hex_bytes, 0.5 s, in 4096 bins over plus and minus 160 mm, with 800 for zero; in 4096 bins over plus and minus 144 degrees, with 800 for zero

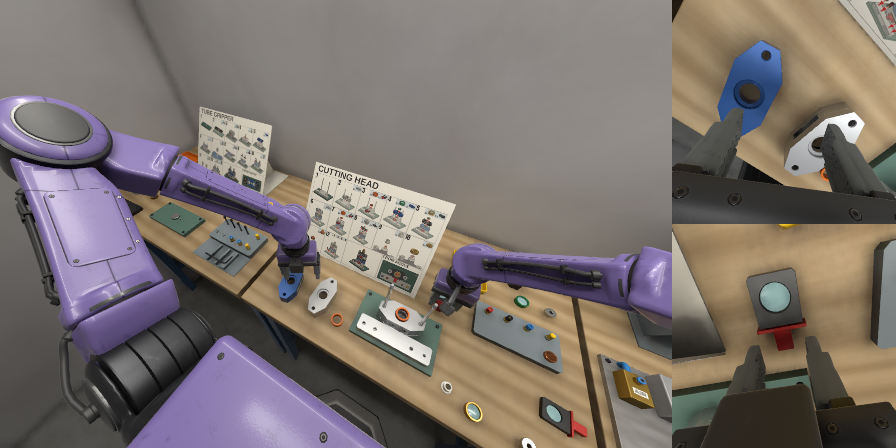R 297 612 262, 0 100 0, 87 0 -50, 42. L -96 565 330, 1 100 0, 100 -1 2, 76. Base. Camera 651, 0 73 68, 100 0 0

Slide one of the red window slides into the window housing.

8008008008008008008E185E6D194D7FE7FD896308800800800
